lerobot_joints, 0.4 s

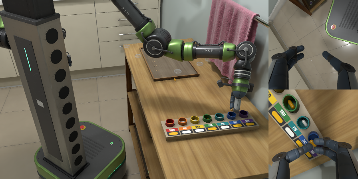R joints 75 36 61 -40 -94 -96, 166 -818 816, 0 0 -100, 95 30 0, 1, tips 0 -10 129, 12 9 131, -12 7 130. L joints 8 -43 123 0 -99 0, 189 236 687, 34 5 -94, -93 -14 -34, 49, tips 0 34 146, 12 -33 147, -12 -33 147. Torso joints 577. Base. Camera -733 -982 1482, 67 49 -55, 58 -81 -3
{"right_j1.pos": 75.0, "right_j2.pos": 35.7, "right_j3.pos": 61.3, "right_j4.pos": -40.1, "right_j5.pos": -93.6, "right_j6.pos": -96.2, "right_grip.pos": 1, "right_thumb_x.pos": 0.0, "right_thumb_y.pos": -10.1, "right_thumb_z.pos": 128.6, "right_index_x.pos": 11.5, "right_index_y.pos": 8.9, "right_index_z.pos": 130.9, "right_middle_x.pos": -11.5, "right_middle_y.pos": 7.1, "right_middle_z.pos": 129.9, "left_j1.pos": 8.5, "left_j2.pos": -43.4, "left_j3.pos": 122.9, "left_j4.pos": 0.0, "left_j5.pos": -99.5, "left_j6.pos": -0.1, "left_grip.pos": 39, "left_thumb_x.pos": 0.0, "left_thumb_y.pos": 33.8, "left_thumb_z.pos": 145.7, "left_index_x.pos": 11.5, "left_index_y.pos": -32.5, "left_index_z.pos": 146.8, "left_middle_x.pos": -11.5, "left_middle_y.pos": -32.5, "left_middle_z.pos": 146.8, "t1.pos": 577.1, "forward.pos": 0.0, "left.pos": 0.0, "turn_left.pos": 0.0}

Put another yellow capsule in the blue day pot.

{"right_j1.pos": 74.8, "right_j2.pos": 35.5, "right_j3.pos": 58.9, "right_j4.pos": -40.1, "right_j5.pos": -91.8, "right_j6.pos": -94.3, "right_grip.pos": 0, "right_thumb_x.pos": 0.0, "right_thumb_y.pos": -9.1, "right_thumb_z.pos": 128.2, "right_index_x.pos": 11.5, "right_index_y.pos": 7.2, "right_index_z.pos": 130.4, "right_middle_x.pos": -11.5, "right_middle_y.pos": 7.1, "right_middle_z.pos": 129.8, "left_j1.pos": 8.5, "left_j2.pos": -43.4, "left_j3.pos": 122.9, "left_j4.pos": 0.0, "left_j5.pos": -99.5, "left_j6.pos": -0.1, "left_grip.pos": 39, "left_thumb_x.pos": 0.0, "left_thumb_y.pos": 34.0, "left_thumb_z.pos": 145.7, "left_index_x.pos": 11.5, "left_index_y.pos": -32.5, "left_index_z.pos": 147.0, "left_middle_x.pos": -11.5, "left_middle_y.pos": -32.5, "left_middle_z.pos": 147.0, "t1.pos": 577.1, "forward.pos": 0.0, "left.pos": 0.0, "turn_left.pos": 0.0}
